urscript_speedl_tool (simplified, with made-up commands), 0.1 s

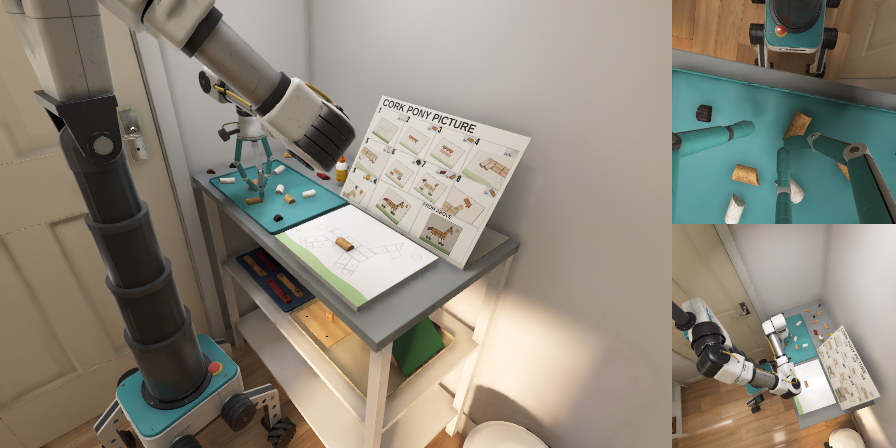R -212 478 918, 0 100 -1, -34 1 94, 24, tips 0 -42 199, 6 3 200, -6 3 200. Base. Camera 532, 0 55 84, 100 0 0

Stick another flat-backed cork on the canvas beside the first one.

speedl(in_tool([0.020, 0.035, 0.042, -0.02, -0.01, -0.04]), a=5)
rq_move(220)
set_thumb([0.000, 0.000, 0.000])
set_index([0.000, 0.000, 0.000])
set_middle([0.000, 0.000, 0.000])
set_base([0.000, 0.000, 0.00])
